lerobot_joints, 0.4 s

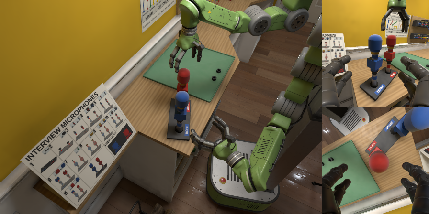R joints -27 -5 84 36 116 153 95, 485 7 302, 0 0 -100, 67 74 0, 110, tips 18 -63 146, 18 62 146, -18 63 146, -18 -63 147. L joints 67 -19 21 78 145 -147 48, 366 277 205, 70 -71 0, -71 -70 0, 100, tips 19 58 147, 18 -58 146, -18 -58 147, -18 58 147. Torso joints 836. Base. Camera 435 830 946, 12 -64 -76, -98 -20 0
{"right_j1.pos": -26.7, "right_j2.pos": -4.7, "right_j3.pos": 83.7, "right_j4.pos": 36.0, "right_j5.pos": 116.0, "right_j6.pos": 152.7, "right_j7.pos": 94.9, "right_grip.pos": 87, "right_thumb_x.pos": 18.2, "right_thumb_y.pos": -63.2, "right_thumb_z.pos": 146.4, "right_index_x.pos": 18.4, "right_index_y.pos": 62.5, "right_index_z.pos": 146.4, "right_middle_x.pos": -18.4, "right_middle_y.pos": 62.9, "right_middle_z.pos": 146.5, "right_ring_x.pos": -18.4, "right_ring_y.pos": -62.6, "right_ring_z.pos": 146.9, "left_j1.pos": 67.2, "left_j2.pos": -19.2, "left_j3.pos": 20.5, "left_j4.pos": 78.3, "left_j5.pos": 145.1, "left_j6.pos": -147.0, "left_j7.pos": 48.2, "left_grip.pos": 79, "left_thumb_x.pos": 18.8, "left_thumb_y.pos": 58.3, "left_thumb_z.pos": 146.8, "left_index_x.pos": 18.4, "left_index_y.pos": -57.8, "left_index_z.pos": 146.5, "left_middle_x.pos": -18.4, "left_middle_y.pos": -58.0, "left_middle_z.pos": 146.8, "left_ring_x.pos": -18.4, "left_ring_y.pos": 58.5, "left_ring_z.pos": 146.7, "t1.pos": 836.2, "forward.pos": 0.0, "left.pos": 0.0, "turn_left.pos": 0.0}

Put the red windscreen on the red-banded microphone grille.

{"right_j1.pos": -17.5, "right_j2.pos": -16.9, "right_j3.pos": 93.0, "right_j4.pos": 39.8, "right_j5.pos": 112.7, "right_j6.pos": 156.3, "right_j7.pos": 82.5, "right_grip.pos": 87, "right_thumb_x.pos": 18.2, "right_thumb_y.pos": -63.0, "right_thumb_z.pos": 146.3, "right_index_x.pos": 18.4, "right_index_y.pos": 62.8, "right_index_z.pos": 146.3, "right_middle_x.pos": -18.4, "right_middle_y.pos": 63.2, "right_middle_z.pos": 146.3, "right_ring_x.pos": -18.4, "right_ring_y.pos": -62.7, "right_ring_z.pos": 146.8, "left_j1.pos": 67.2, "left_j2.pos": -19.6, "left_j3.pos": 21.0, "left_j4.pos": 79.0, "left_j5.pos": 145.5, "left_j6.pos": -147.1, "left_j7.pos": 49.1, "left_grip.pos": 79, "left_thumb_x.pos": 18.9, "left_thumb_y.pos": 58.3, "left_thumb_z.pos": 146.8, "left_index_x.pos": 18.4, "left_index_y.pos": -57.9, "left_index_z.pos": 146.8, "left_middle_x.pos": -18.4, "left_middle_y.pos": -58.5, "left_middle_z.pos": 146.7, "left_ring_x.pos": -18.4, "left_ring_y.pos": 58.2, "left_ring_z.pos": 146.7, "t1.pos": 831.7, "forward.pos": 0.1, "left.pos": 0.1, "turn_left.pos": 0.0}
